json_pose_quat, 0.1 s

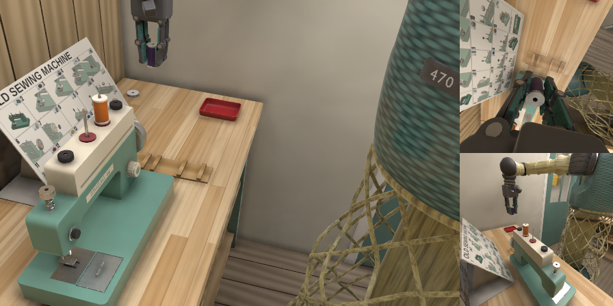R 356 -612 320, 0 0 -100, -78 63 0, 26. Base. Camera 634 266 694, -41 -70 -58, -89 45 9
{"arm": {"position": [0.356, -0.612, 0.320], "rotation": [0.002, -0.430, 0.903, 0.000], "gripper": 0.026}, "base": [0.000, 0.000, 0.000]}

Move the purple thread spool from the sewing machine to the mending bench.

{"arm": {"position": [0.327, -0.638, 0.291], "rotation": [0.001, -0.430, 0.903, -0.002], "gripper": 0.021}}
